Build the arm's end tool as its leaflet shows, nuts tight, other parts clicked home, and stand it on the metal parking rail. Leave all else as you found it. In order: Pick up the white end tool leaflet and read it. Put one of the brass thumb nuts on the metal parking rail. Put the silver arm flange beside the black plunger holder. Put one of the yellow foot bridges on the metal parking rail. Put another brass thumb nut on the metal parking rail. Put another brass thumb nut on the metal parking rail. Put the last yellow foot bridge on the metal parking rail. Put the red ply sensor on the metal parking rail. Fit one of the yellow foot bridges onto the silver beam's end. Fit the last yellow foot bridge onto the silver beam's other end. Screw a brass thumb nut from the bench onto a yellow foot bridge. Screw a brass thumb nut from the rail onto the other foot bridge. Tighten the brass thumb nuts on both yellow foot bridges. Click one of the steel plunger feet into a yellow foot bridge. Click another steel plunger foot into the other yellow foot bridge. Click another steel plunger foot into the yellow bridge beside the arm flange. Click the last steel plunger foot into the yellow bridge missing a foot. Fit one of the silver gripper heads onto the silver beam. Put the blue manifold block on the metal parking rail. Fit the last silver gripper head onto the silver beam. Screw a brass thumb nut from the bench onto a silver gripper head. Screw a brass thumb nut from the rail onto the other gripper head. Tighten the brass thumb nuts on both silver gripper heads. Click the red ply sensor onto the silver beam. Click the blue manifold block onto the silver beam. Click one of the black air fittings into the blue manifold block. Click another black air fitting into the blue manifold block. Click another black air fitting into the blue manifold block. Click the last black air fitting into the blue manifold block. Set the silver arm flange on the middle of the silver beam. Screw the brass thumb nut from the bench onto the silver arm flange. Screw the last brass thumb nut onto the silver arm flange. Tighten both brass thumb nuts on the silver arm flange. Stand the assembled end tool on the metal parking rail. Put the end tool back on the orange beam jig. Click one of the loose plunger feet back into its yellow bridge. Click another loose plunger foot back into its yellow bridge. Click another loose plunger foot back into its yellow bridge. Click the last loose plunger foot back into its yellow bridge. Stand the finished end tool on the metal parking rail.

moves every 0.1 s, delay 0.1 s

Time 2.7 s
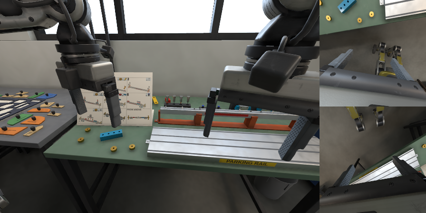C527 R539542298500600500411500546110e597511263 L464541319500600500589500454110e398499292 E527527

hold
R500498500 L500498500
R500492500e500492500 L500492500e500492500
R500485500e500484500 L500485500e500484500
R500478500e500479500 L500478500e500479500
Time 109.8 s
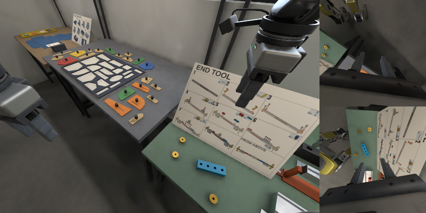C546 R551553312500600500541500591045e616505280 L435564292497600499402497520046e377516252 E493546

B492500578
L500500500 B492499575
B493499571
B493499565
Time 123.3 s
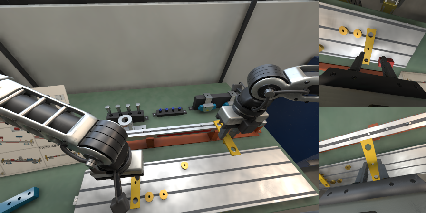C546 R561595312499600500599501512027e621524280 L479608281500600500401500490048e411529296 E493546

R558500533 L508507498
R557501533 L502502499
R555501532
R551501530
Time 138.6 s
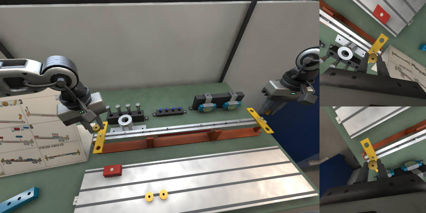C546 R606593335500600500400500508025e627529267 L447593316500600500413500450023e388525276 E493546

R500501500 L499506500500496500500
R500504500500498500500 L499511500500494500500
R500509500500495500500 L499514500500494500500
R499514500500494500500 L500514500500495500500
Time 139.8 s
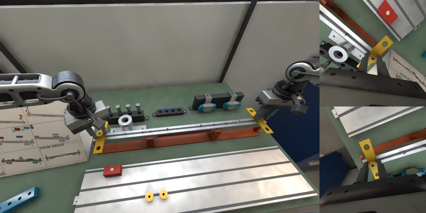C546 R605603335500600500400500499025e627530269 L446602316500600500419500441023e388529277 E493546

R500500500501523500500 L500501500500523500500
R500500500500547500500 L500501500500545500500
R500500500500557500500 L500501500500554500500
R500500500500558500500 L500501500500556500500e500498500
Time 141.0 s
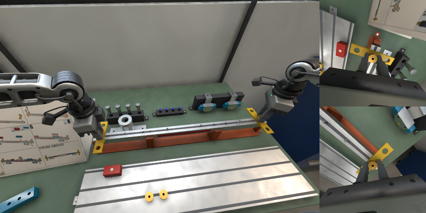C546 R605602335500600500554500584025e627530269 L447602316500600500484500599023e388528277 E493546

R500500500500557500500 L499501500500555501500
R500501500500558500500 L499501500500555500500
R500501500500558500500e499498500 L499501500500555500500
R500501500500558500500 L499501500500555500500
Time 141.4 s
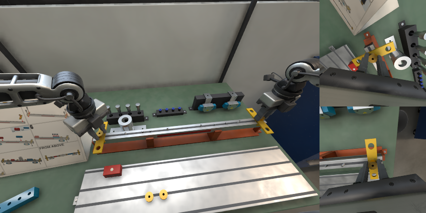C546 R605603335500600500597500526025e627531269 L446602316500600500552500585023e388528277 E493546

R500501500500558500500 L499501500500556500500
R500501500500558500500 L500501500500556501500e501498501
R500501500500558500500e499500500 L500501500500555500500
R500501500500558500500 L500501500500555500500
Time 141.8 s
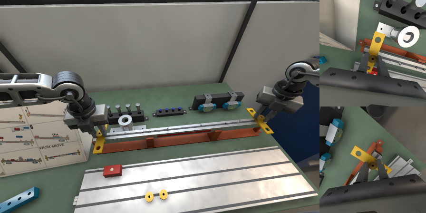C546 R606602335500600500576500435025e627530269 L447602316500600500600500510023e389527278 E493546

R500501500500557500500 L500501500500555500500
R500501500500557500500 L500501501500551500500
R499501500500558500500 L500501500500532500500
R499501501500558500500e499498500 L500501500500512500500
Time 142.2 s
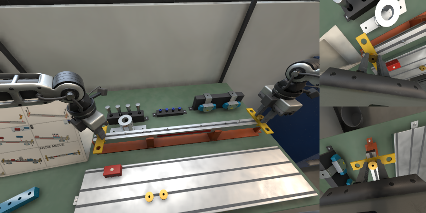C546 R606603335500600500502500400025e627531269 L446603316500600500579500439023e389527278 E493546

R499501501500558500500
R499501501500554500500
R500501500500534500500 L500501501500500500500
R500501500500513500500
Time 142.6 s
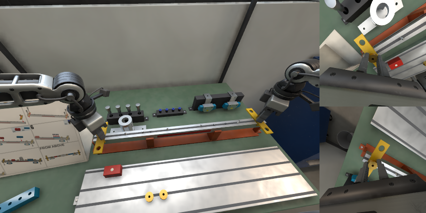C546 R605603335500600500430500429025e627531269 L446603316500600500577500436023e389528278 E493546

hold
hold
R500501500500500500515 L500501501500500500515
R500501500500500500508 L500501501500500500510
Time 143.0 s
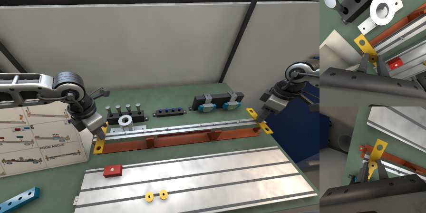C546 R605603335500600500427500432025e627531269 L446603316500600500576500435023e389528278 E493546

hold
hold
R500499500500496500500 L500499500501496500500
R500499500500476500500 L500500500501476500500
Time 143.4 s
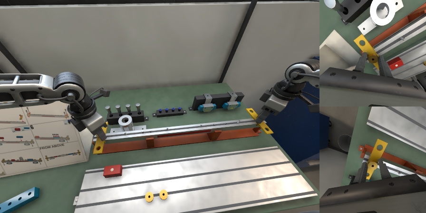C546 R605603335500600500427500432033e627531269 L446603316500600500577500436033e389528278 E493546

R500500500500455500500 L500500500500455500500e502499501
R500500500500445500500e500498501 L500500500499444500500e501498500
R500500501500444500500 L500499500500442500500
R499499501500443500500 L500499500500442500500
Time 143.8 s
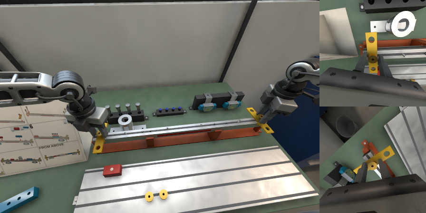C546 R605603335500600500483500402033e627531268 L446602316500600500600500496033e389527278 E493546

R500501499500443500500 L500501499500442500500
R500500500500443500500 L500500500500442500500e499499499
R500500500500443500500 L500500500500443500500
R500499500500443500500e499498500 L500500500500443500500
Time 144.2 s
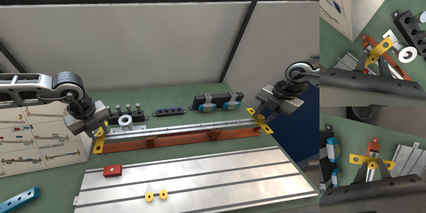C546 R605603335500600500562500421033e627530269 L446603315500600500569500573033e388528277 E493546

R500500500500443500500 L500500500500442500500
R500500501500443500500 L500500500500442500500
R500501500500443500500 L500500500500442500500
R500500500500443500500 L500500500500442500500e499499499
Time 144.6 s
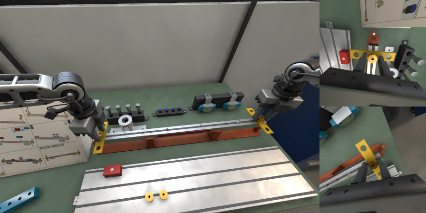C546 R605603335501600500600499494033e627530269 L446603316500600500491500600033e388529277 E493546

R500500500500443500500e499499499 L500500500500442500500
R500500500500443500500 L501500500500442500500
R500499500500442501500 L500500500500442500500
R500500500500443500500 L500500500500443500500
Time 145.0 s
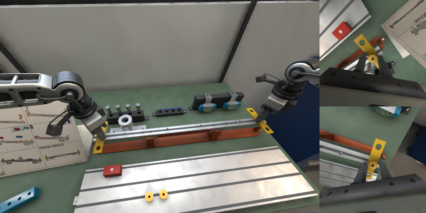C546 R605603335501600500571500571033e627530269 L447603316500600500419500558033e388528277 E493546

R500500500500443500500 L500500500500446500500e500498500
R500501500500443500500 L500500500500466500500
R500500500500443500500 L500500500500487500500
R500500500500443500500e499498500
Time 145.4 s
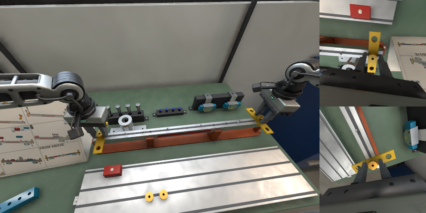C546 R605603335500600500494500600033e627531269 L446603316500600500400500500033e388528277 E493546

R500500500500443500500
R500500500500443500500
R500500499500443500500
R500500500500443500500
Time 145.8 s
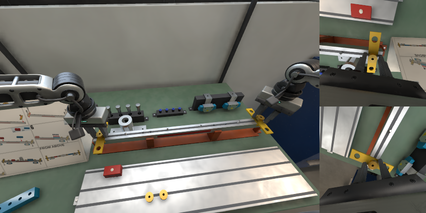C546 R605603335500600500422500562033e627531268 L446603315500600500400500500033e388529277 E493546

R500500500500447500500
R500500500500466500500
R500500500500487500500
hold
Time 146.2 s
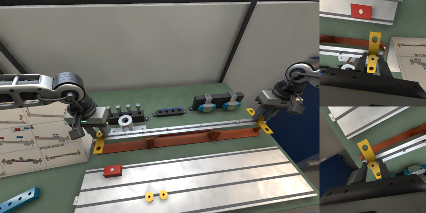C546 R605603335499600500400499505033e627531268 L446603315500600500400500500033e388529277 E493546

hold
R500500500500501500467 L500500500500500500467
hold
hold
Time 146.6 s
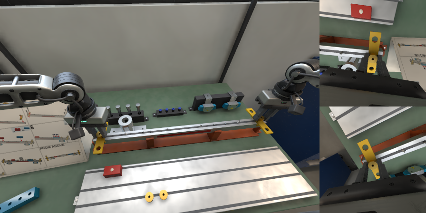C546 R605603335499600500400499505025e627531268 L446603315500600500400500500023e388529277 E493546

hold
R500500500500504500500 L500500500500504500500
R500500500500523500500 L500500500500524500500
R500500500500544500500 L500500500500545500500
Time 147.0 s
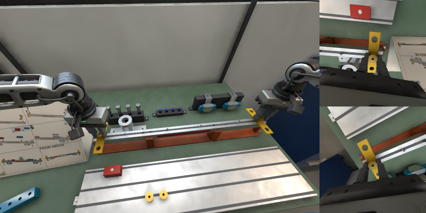C546 R605603335499600500401499512025e627531268 L446603315500600500400500506023e388529277 E493546

R500500500500555500500 L500500500500555500500
R500500500500557500500 L500500500500558500500e501497501
R500500500500557500500 L500500500500558500500
R500500500500557500500 L500500500500558500500
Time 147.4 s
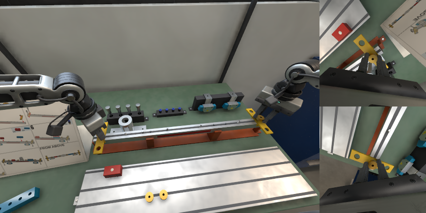C546 R605603335500600500431500572025e627532268 L447603315500600500428500569023e389529277 E493546

R500500500500557500500 L500500500500558500500
R500500500500557500500 L500500500500558500500e500497500
R500500500500557500500 L500500500500557500500
R501500500500557500500e500499501 L500500500500557500500
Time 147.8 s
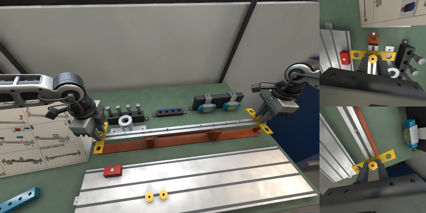C546 R605603335500600500518500598025e627532268 L447603315500600500515500599023e389528278 E493546

R500500500500557500500 L500500500500558500500
R500500500500558500500 L500500500500558500500
R500500500500558501500 L500500500500558500500
R500500500500557500500 L500500500500558500500e499498499
